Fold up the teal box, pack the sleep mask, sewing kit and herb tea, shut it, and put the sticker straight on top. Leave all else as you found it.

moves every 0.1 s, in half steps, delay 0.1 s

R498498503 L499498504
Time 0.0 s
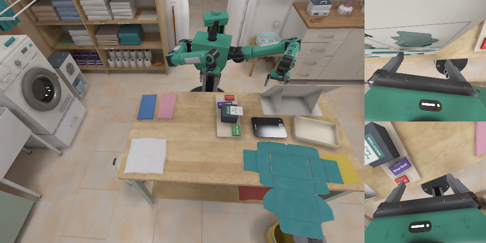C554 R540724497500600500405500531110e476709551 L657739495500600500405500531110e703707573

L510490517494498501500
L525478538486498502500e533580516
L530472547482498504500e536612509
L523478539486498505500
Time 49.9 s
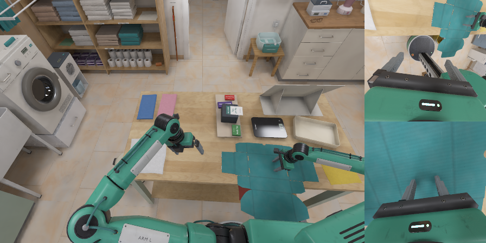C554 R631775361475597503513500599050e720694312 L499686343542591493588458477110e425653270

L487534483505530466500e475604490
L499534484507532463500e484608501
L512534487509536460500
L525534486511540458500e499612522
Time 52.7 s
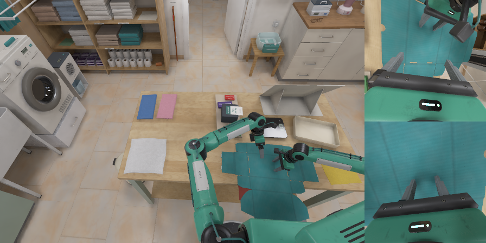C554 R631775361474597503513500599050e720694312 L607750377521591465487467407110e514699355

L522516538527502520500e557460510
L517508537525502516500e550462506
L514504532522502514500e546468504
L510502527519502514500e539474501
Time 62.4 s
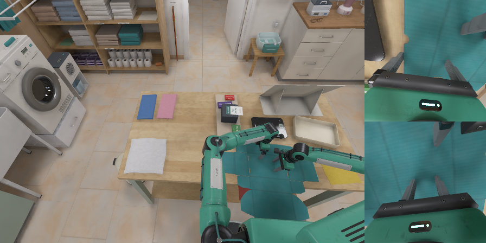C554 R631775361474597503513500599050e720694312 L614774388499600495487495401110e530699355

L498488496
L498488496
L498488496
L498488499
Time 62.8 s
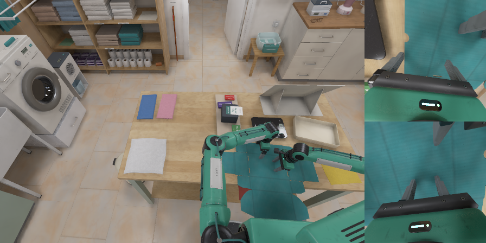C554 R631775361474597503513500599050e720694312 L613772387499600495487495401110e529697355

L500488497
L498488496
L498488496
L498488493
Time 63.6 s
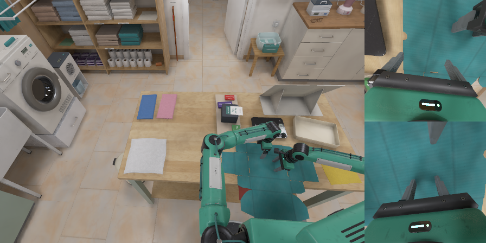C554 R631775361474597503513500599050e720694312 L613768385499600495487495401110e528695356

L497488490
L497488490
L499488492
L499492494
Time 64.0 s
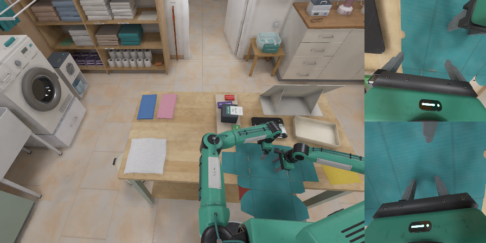C554 R631775361474597503513500599050e720694312 L613765384499600495487495401110e526694356

hold
hold
L498510506
L501520513
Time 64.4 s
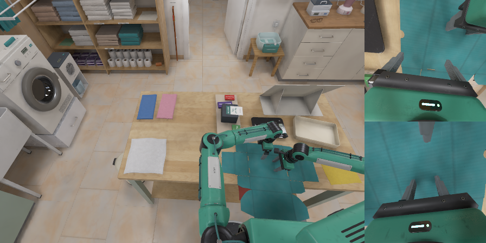C554 R631775361474597503513500599050e720694312 L613765383499600495487495401110e527694356

L501526516502500501500
L501526516503500500500
L501524516
L499524514
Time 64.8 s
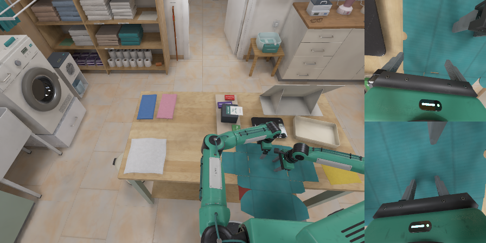C554 R631775361474597503513500599050e720694312 L613770387499600496487496401110e529697356

L500524510
L499524504503500500500
L499516502
hold
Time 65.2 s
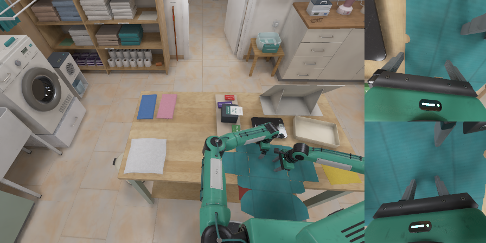C554 R631775361474597503513500599050e720694312 L614775389499600497487497401110e530700355

hold
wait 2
L500500500
L500502500
L498502499
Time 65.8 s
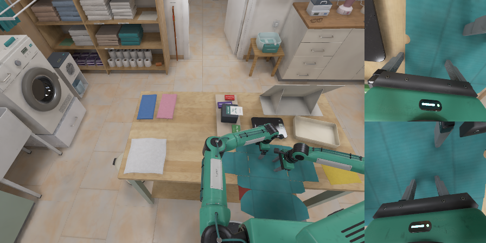C554 R631775361474597503513500599050e720694312 L614776389499600497487497401110e531700355

L497502500
hold
L498502499
hold
L498498499
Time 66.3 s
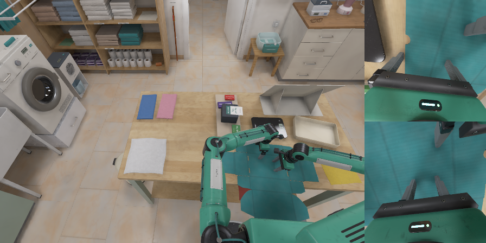C554 R631775361474597503513500599050e720694312 L614776389500600497487497401110e530701355

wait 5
L498500499
L500500497
L498500496
L498500496
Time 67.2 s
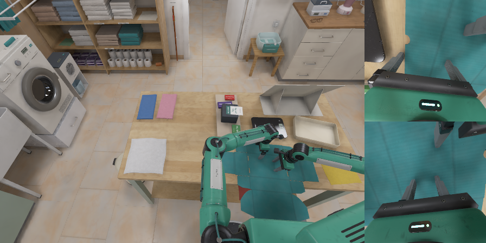C554 R631775361474597503513500599050e720694312 L614776389499600497487497401110e530701355

hold
L498498496
hold
hold
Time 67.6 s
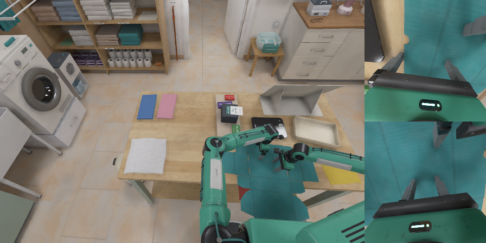C554 R631775361474597503513500599050e720694312 L614776388500600497487497401110e530701355

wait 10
L498498496
L498496496
L498494496
L498492496
L498492496
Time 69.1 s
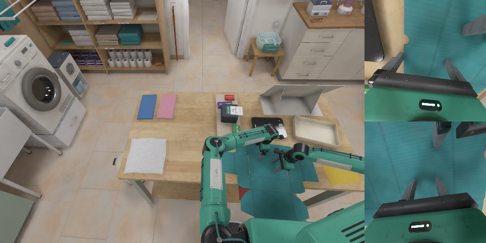C554 R631775361474597503513500599050e720694312 L614776388500600497487497401110e530700355

L498492496
L498494496
hold
hold
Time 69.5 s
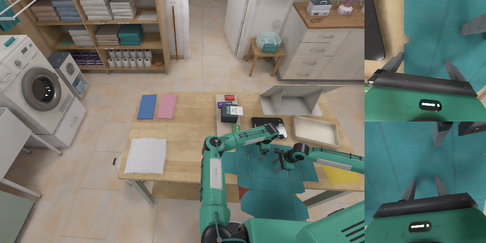C554 R631775361474597503513500599050e720694312 L614774388500600497487497401110e529700355

L498498499
hold
hold
R497502483500502500500 L500496503494502501500
R496492465500502500493 L501492506489502502500
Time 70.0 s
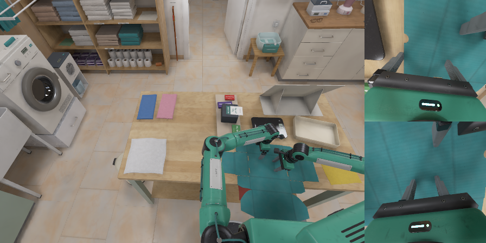C554 R631775360474597503513500599050e721694312 L614774388499600495487495401110e530700355

R494488451501500506500 L501488506487500501500
R493488448501500508485 L498486503489500502500
R493494445501500508500 L496488505489500502500
R493498445501500508493 L498490506489500502500
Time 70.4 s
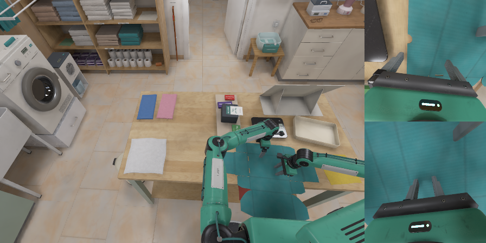C554 R630774350470595504513500599035e725695306 L614772390498599486486486402110e534700355

R493498448501500508500 L498494506487500501500
R493498448500500507493 L499494502488500499500
R493498445501500508500e517500473 L500494500490500500500
R493498445501500508493 L497494500489500502500
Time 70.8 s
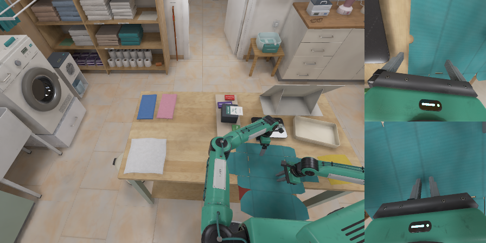C554 R629774339464593505514500599021e730696299 L614771391497597477487477404110e538701354

R492496447500500510500 L498494503489500502500
R493496448500500510494 L499496502489500502500
R493498445501500508500 L499496502489500502500
R492498447501500508494 L498494499489500502500
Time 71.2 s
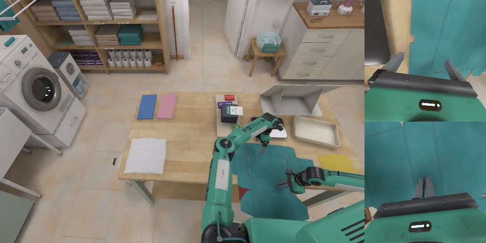C554 R628773328458590506514500599006e733697292 L615770392496595469487469406110e544701352

R492498447500500507500 L497494500489500502500
R492500447500500507500 L497494500489500502500
R492512450 L497494500489500502500
R495522456 L498494499489500502500
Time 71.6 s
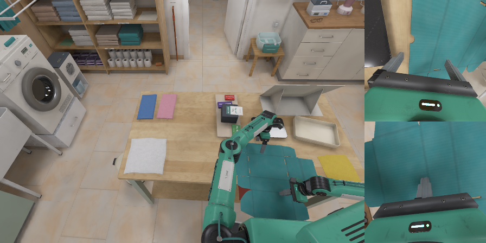C554 R626774318454588506514500599000e736698287 L614769392495592462487461409110e549702351

R496516472
L497498498
L497498498500500500500
L497498498
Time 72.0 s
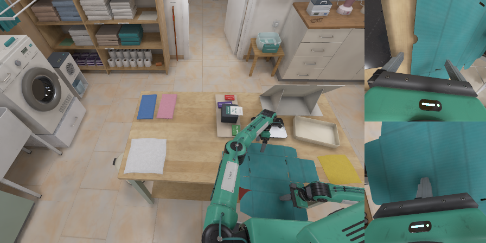C554 R626776314453588506514500599000e736700284 L615769393494590458488457410110e554702349

hold
hold
hold
R498500499 L494498495
R498502499 L495496494
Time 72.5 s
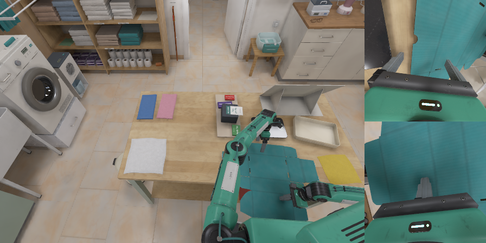C554 R626776314453588506514501599000e736700284 L615769393494590458488457410110e555702349

hold
R497500498
hold
L495498496
hold
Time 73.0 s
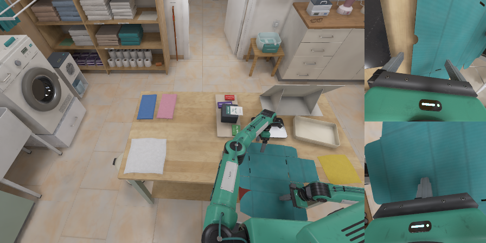C554 R626777314453588506514501599000e736700285 L614769392494590458488457410110e553702349

R496502499
R496506499
R496508499502498501500
R497506498
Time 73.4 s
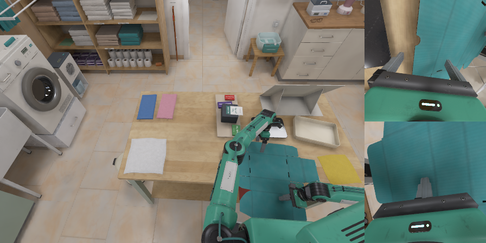C554 R625778314453588506513500599000e736701285 L614769392494590458488457410110e553702349

R497502498501500498500
hold
hold
L497498488
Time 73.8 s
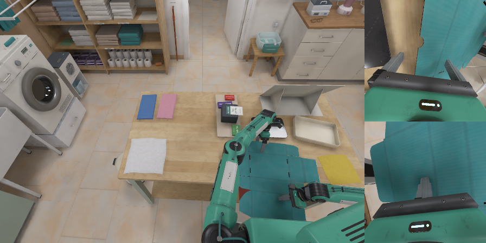C554 R625778314454588506513500599000e735702285 L614769392494590458488457410110e553702349

L497498480
L495498476
L495496476e476498505
L493496475e475496507
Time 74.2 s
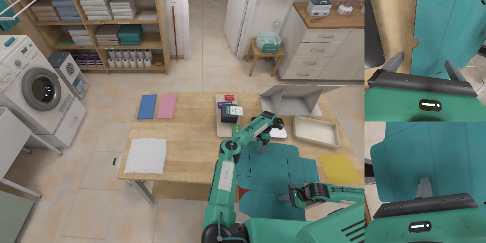C554 R625778314454588506513500599000e735702285 L614769388494591458488458410110e547702351

Re499492504 L495496476e479500505
L495498476
L496498478501498498500
R498500499 L496498485
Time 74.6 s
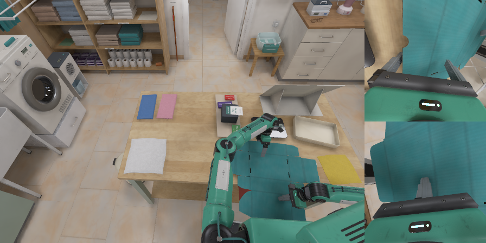C554 R625778314453588506513500599000e735701286 L613769384495591458488458410110e541702353

hold
L497498498
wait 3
L498498499
L499498502
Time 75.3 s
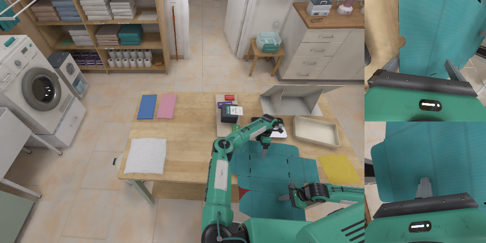C554 R625778314454588506513500599000e735701286 L613769383495591458488458410110e541702353

hold
hold
L498498496
hold
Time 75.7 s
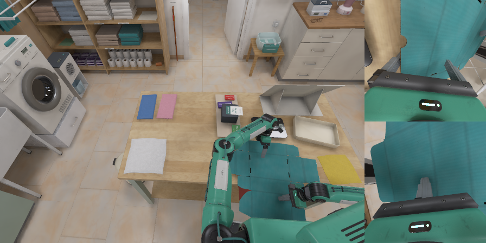C554 R625778314454588506513500599000e735701286 L613769384495591458488458410110e541702353

R498496499
R498494499
R498492499
R498492499
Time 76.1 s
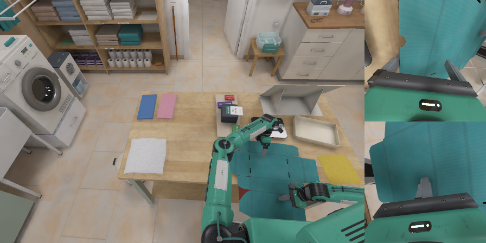C554 R625778314454588506513500599000e736700286 L613769384495591458488458410110e541702353

R498490499
R498490499
hold
R497496498
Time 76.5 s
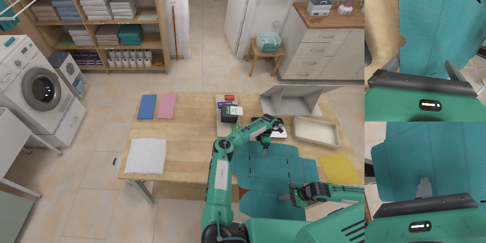C554 R626776314454588506513500599000e736700285 L613769384495591458488458410110e541702353

hold
hold
hold
R499478514499500502500
R501460533498500499514
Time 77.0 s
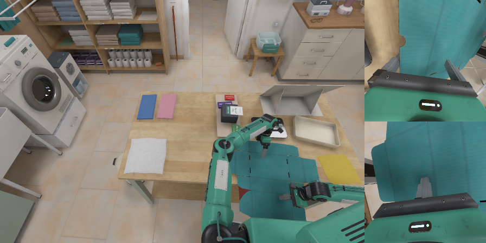C554 R626776314454588506513500599000e736700286 L613769384495591458488458410110e541702353

R504464550499500494510
R503480557499500492509
R502488561498500489500
R504490562498500489516
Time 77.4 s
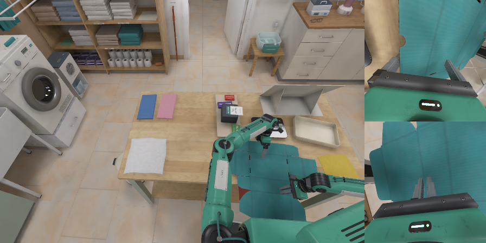C554 R627769325457590505513501599019e733695292 L613769384495591458488458410110e541702353

R506488564499500487500
R507490562499500487509e475484544
R505488561499500487500e474482546
R502488561499500487510e473486544
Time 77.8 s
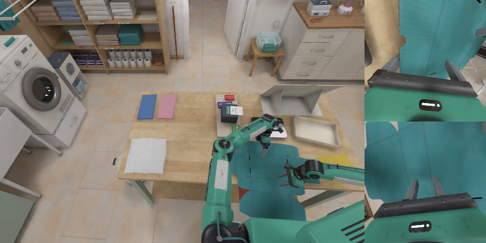C554 R628767339465594504513501599038e729692301 L613769384495591458488458410110e541702353

R504488562499500487500e472490542
R504490562498500489500e473488540
R506500559499500492500
R504508555501500496500
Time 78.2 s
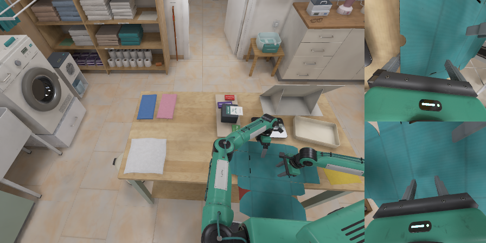C554 R630766353473596502513501599048e723690309 L613769384495591458488458410110e541703353

R502508534
R500502510501500498505
hold
R498498496500500500497
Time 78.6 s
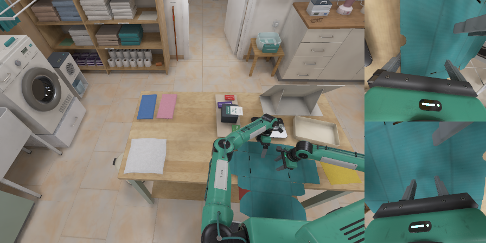C554 R631767359474597503513501599053e722691311 L613769384495591458488458410110e541703353

hold
hold
hold
hold
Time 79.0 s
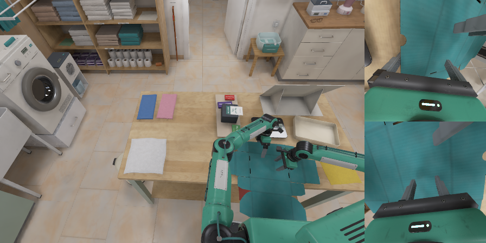C554 R631767359474597502513501599050e722691311 L613769384495591458488458410110e541703353

hold
hold
R497496498
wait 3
R498502496
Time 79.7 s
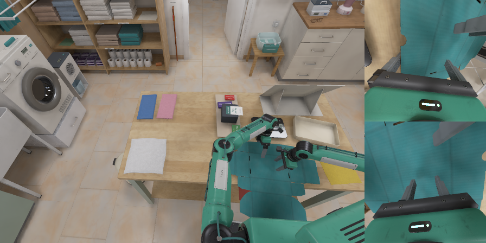C554 R631767359474597502513501599050e722691311 L613769384495591458488458410110e541703353

R498508496503500500500
R500510497
R500510497
R500508497
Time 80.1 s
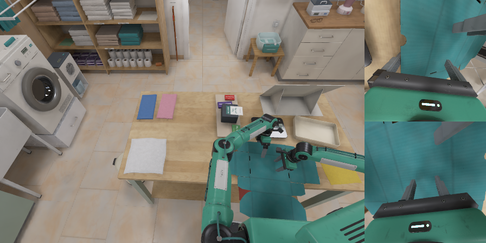C554 R631769359474597503513500599050e722692311 L613769384495591458488458410110e541703353

R497508498
R497504498501500498500
hold
hold
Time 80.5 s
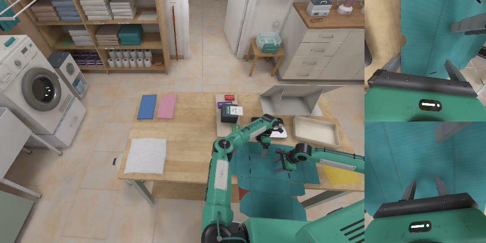C554 R631771358475597504513500599050e722692311 L613769384495591458488458410110e541703353

hold
R498500499
R498502499
R498506499
R498506499
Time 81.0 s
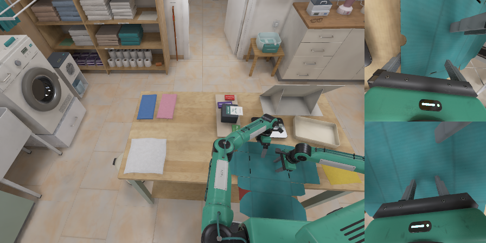C554 R631771359475597504513499599050e722693311 L613769384495591458488458410110e541703353

R498506499
R500506497
R500508497
R500508497
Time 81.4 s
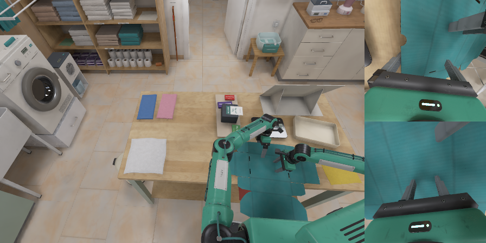C554 R631773359475597504513499599050e722693311 L613769384495591458488458410110e541703353

R498508499
R498508499
R498508499
R498510499497500500500
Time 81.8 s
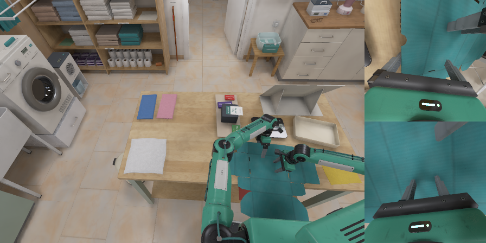C554 R631774359475597504513499599050e721694311 L613769384495591458488458410110e541703353

R500510497
R500510497
R501510498
hold
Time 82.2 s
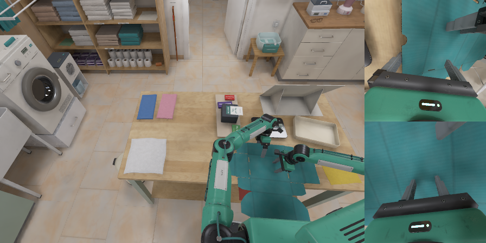C554 R631775359474597503512500599050e721695311 L613769384495591458488458410110e541703353

hold
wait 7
R501506498
R500508500
hold
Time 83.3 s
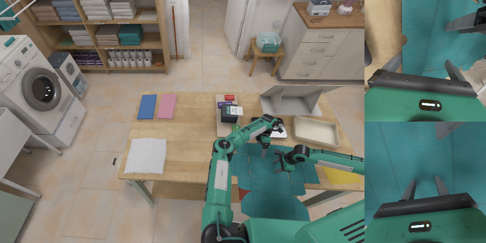C554 R631775359474597503512500599050e721695311 L613769384495591458488458410110e541703353

R501508498
R501510498
hold
R501512498
R500514500
hold
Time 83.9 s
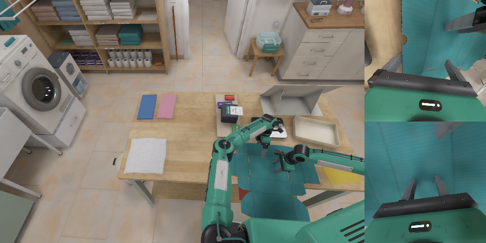C554 R631775359474597503512500599050e721695311 L613769384495591458488458410110e541703353

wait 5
R501516498
R501518498
hold
hold
L498496496499502502500
L498492496
L499488492
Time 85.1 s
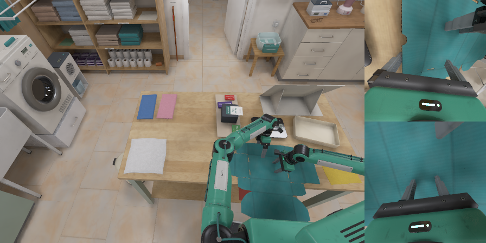C554 R631775359474597503512500599050e721695311 L613768384494591458488458410110e542702353

L497484490
L498480489
L498480486
L498480486
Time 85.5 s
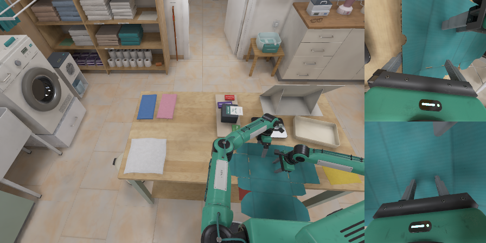C554 R631775359474597503512500599050e721695311 L613765382494591458488458410110e539701353

L498482486
L498482486
L497482483
L497484483
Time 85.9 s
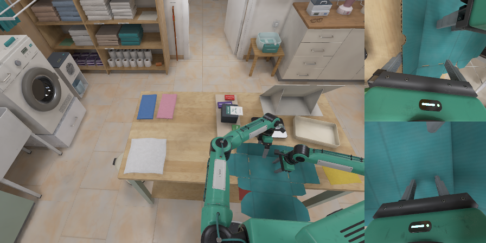C554 R631775359474597503512500599050e721695311 L613762380494591458488458410110e537700354

L497484483
L497486483
L497486480e492490501
L497486480
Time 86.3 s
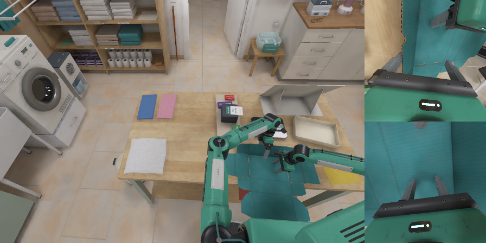C554 R631775359474597503512500599050e721695311 L612759377494591458488458410110e534699355

L497488480
L497492480503500500500
L497494480507500498500
L495494479508502499500
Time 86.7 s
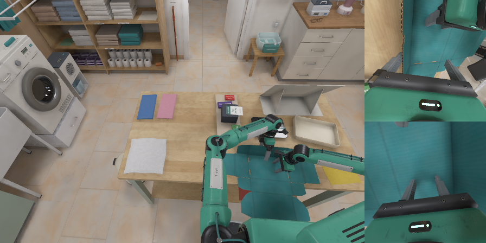C554 R631775359474597503512500599050e721695311 L612757373494591460488460409110e531698355

L495496479508500499500
R501520498 L495498479510500497500
L496500478511500498500
L496502478513500499500
